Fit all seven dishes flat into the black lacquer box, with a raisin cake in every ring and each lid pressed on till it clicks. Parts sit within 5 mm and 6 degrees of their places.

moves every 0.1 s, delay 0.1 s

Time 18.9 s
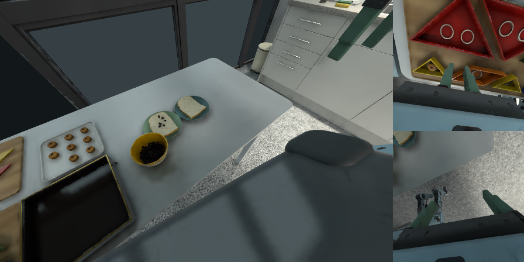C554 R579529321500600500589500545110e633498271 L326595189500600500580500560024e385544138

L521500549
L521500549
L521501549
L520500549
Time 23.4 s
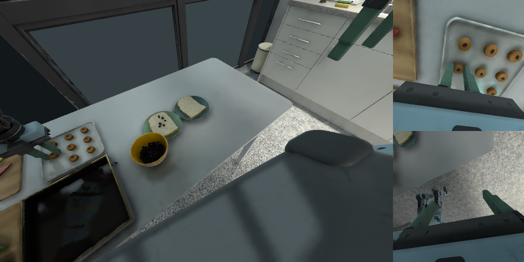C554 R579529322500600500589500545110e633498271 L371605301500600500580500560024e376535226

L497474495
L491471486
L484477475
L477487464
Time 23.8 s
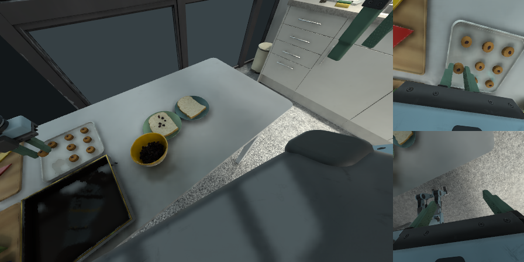C554 R579529322500600500589500545110e632498271 L367594295500600500580500560024e373530219

L473496457e487496459
L472499455
L473499455
L473499455
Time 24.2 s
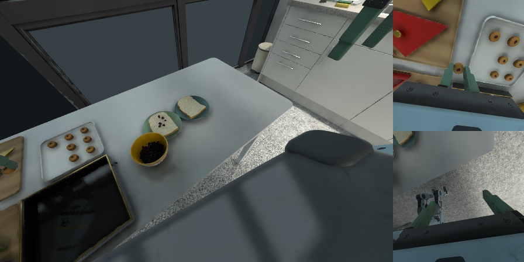C554 R579529321500600500589500545110e633498271 L356593276500600500580500560024e369530200

L473500455
L472500455
L472500455
L473500455
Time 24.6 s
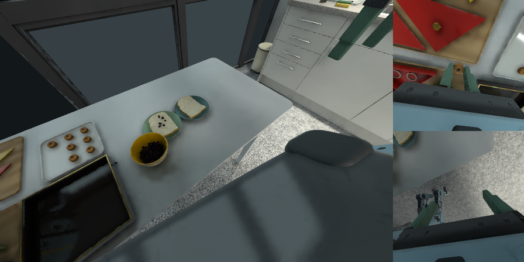C554 R579529321500600500589500545110e633498271 L345593258501600500580499560024e368533183

L473500456
L472499456500500501500
L472499456
L472500454
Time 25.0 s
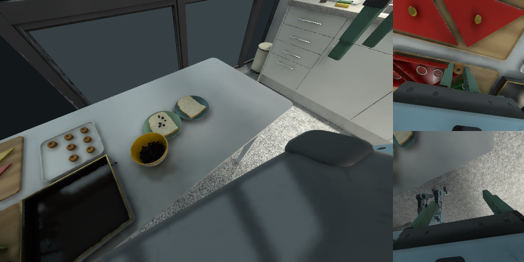C554 R579529321500600500589500545110e633498271 L334593239500600500580499560024e370535169

L473500455
L472500456
L472500455
L472500455
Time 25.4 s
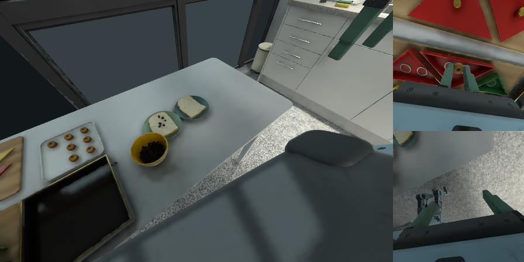C554 R579529321500600500589500545110e633498271 L322593219501600501580499560024e373537160

L472500455
L473500456
L474501457
L475503460
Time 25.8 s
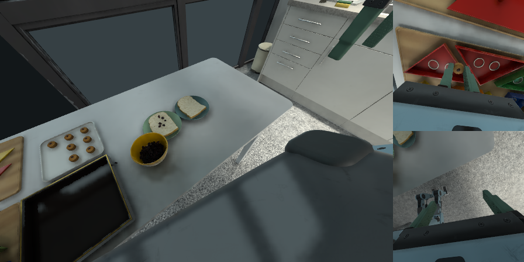C554 R579529321500600500589500545110e633498271 L309593197501600501580499560024e374538157

L480507468
L488511481
L494510491499499501500
L498505497
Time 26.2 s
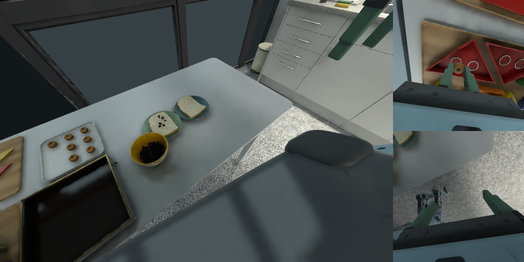C554 R579529321500600500589500545110e633498271 L303597188500600500580500560024e374538158

hold
hold
L501506499
L502512498
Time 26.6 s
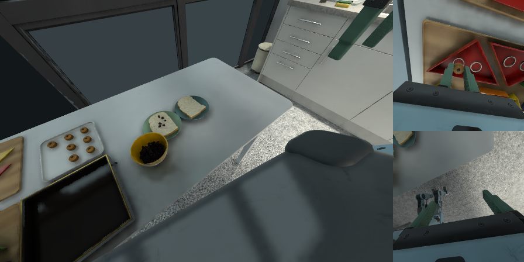C554 R579529321500600500589500545110e633498271 L303597187500600500580500560024e374538157

L502515498
L501515499
L501513500
L500509500
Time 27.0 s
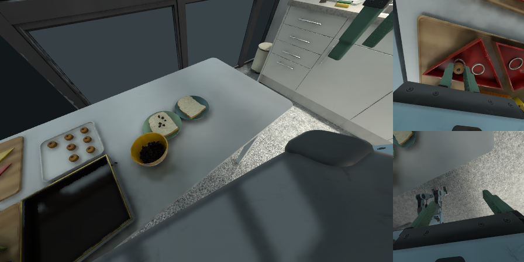C554 R579529321500600500589500545110e633498271 L303604187500600500580500561024e374539157

L500505501
hold
L500501500
hold
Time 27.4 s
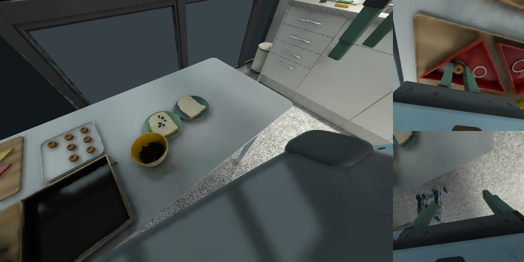C554 R579529321500600500589500545110e632498271 L303605187500600500580500561024e374539157

L500501500500500500515
L500501500500500500505
hold
hold
L500500500
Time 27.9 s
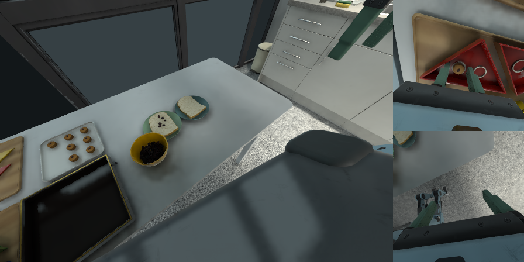C554 R579529321500600500589500545110e633498271 L303606187500600500580500561039e374539157

hold
L500498500
L500488501
L502478504
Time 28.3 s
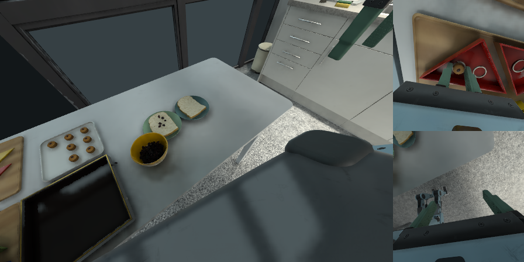C554 R579529321500600500589500545110e633498271 L303605187500600500580500560029e374539157

L507476515
L514480529
L519488540
L522496545
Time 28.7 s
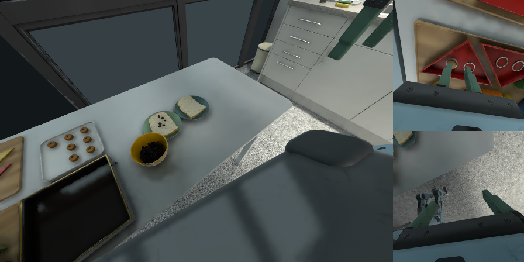C554 R579529321500600500589500545110e632498271 L309595198500600500580500561029e374538157

L524500548
L524500549
L524500548
L524500548
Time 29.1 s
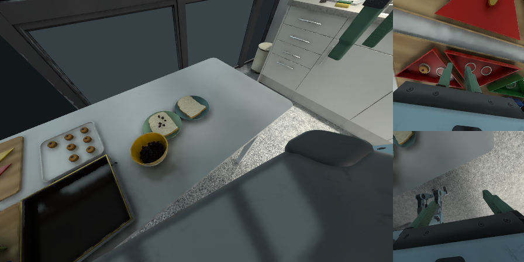C554 R579529321500600500589500545110e632498271 L319595219500600500580500561029e372538163

L524501548
L524501548e493495526
L524500548e493494529
L523500548e495495530
